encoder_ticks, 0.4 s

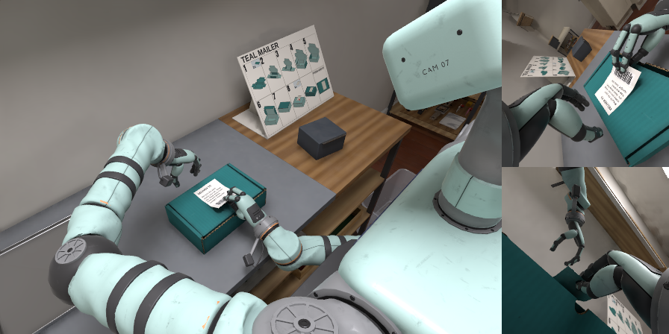R joints 7 3 -47 96 -83 -61 112, 458 -10 946, 92 -3 -38, 38 -4 92, 0, tips 12 35 103, 17 41 105, 3 43 104. L joints 75 38 -66 74 117 -65 -29, 559 43 988, 13 1 -99, -6 100 0, 44, tips 13 -12 105, 17 -68 106, 4 -68 105. Torso joints 305. Base. Camera 23 332 1575, 52 -51 -68, -70 -71 0
2132,2079,1509,3141,1106,1351,3318,0,12,35,103,17,41,105,3,43,104,2904,2484,1296,2887,3383,1314,1716,44,13,-12,105,17,-68,106,4,-68,105,305,0,0,2048

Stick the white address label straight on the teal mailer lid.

2135,2066,1512,3129,1103,1341,3318,0,17,57,92,16,24,95,4,34,99,2903,2484,1296,2887,3383,1314,1716,44,13,-12,104,17,-68,106,4,-67,105,305,0,0,2048
